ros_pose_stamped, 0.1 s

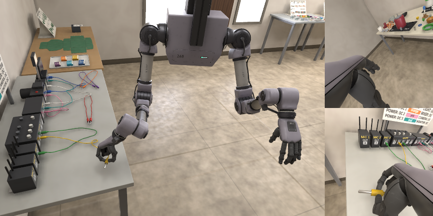R 456 -395 83, 37 4 -93, -37 -91 -19, 2, tips 15 33 108, 22 55 109, 5 45 62, -12 43 56, -28 40 51. L 521 321 262, 0 0 -100, -100 0 0, 96, tips 15 12 123, 26 -106 124, 5 -106 125, -16 -106 122, -40 -102 103. Base. Camera 1166 -198 897, -82 5 -57, 1 100 6
right_pose: {position: {x: 0.4560, y: -0.3948, z: 0.0827}, orientation: {x: -0.961, y: 0.203, z: -0.180, w: 0.059}}
right_gripper: {position: 0.0024}
right_thumb: {thumb_x: 0.0152, thumb_y: 0.0330, thumb_z: 0.1079}
right_index: {index_x: 0.0216, index_y: 0.0553, index_z: 0.1093}
right_middle: {middle_x: 0.0050, middle_y: 0.0454, middle_z: 0.0625}
right_ring: {ring_x: -0.0118, ring_y: 0.0427, ring_z: 0.0560}
right_little: {little_x: -0.0277, little_y: 0.0402, little_z: 0.0510}
left_pose: {position: {x: 0.5215, y: 0.3214, z: 0.2619}, orientation: {x: -0.707, y: 0.707, z: 0.000, w: 0.000}}
left_gripper: {position: 0.0960}
left_thumb: {thumb_x: 0.0151, thumb_y: 0.0120, thumb_z: 0.1231}
left_index: {index_x: 0.0259, index_y: -0.1055, index_z: 0.1244}
left_middle: {middle_x: 0.0050, middle_y: -0.1063, middle_z: 0.1253}
left_ring: {ring_x: -0.0161, ring_y: -0.1063, ring_z: 0.1217}
left_little: {little_x: -0.0397, little_y: -0.1021, little_z: 0.1031}
base: {forward: 0.0000, left: 0.0000, turn_left: 0.000}

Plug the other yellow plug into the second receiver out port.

right_pose: {position: {x: 0.4621, y: -0.3849, z: 0.0867}, orientation: {x: -0.946, y: 0.263, z: -0.178, w: 0.059}}
right_gripper: {position: 0.0006}
right_thumb: {thumb_x: 0.0177, thumb_y: 0.0413, thumb_z: 0.1040}
right_index: {index_x: 0.0206, index_y: 0.0465, index_z: 0.1044}
right_middle: {middle_x: 0.0050, middle_y: 0.0454, middle_z: 0.0624}
right_ring: {ring_x: -0.0116, ring_y: 0.0428, ring_z: 0.0559}
right_little: {little_x: -0.0275, little_y: 0.0402, little_z: 0.0509}
left_pose: {position: {x: 0.5217, y: 0.3215, z: 0.2621}, orientation: {x: -0.707, y: 0.707, z: 0.000, w: 0.000}}
left_thumb: {thumb_x: 0.0150, thumb_y: 0.0120, thumb_z: 0.1231}
left_index: {index_x: 0.0259, index_y: -0.1054, index_z: 0.1244}
left_middle: {middle_x: 0.0050, middle_y: -0.1062, middle_z: 0.1253}
left_little: {little_x: -0.0397, little_y: -0.1020, little_z: 0.1032}
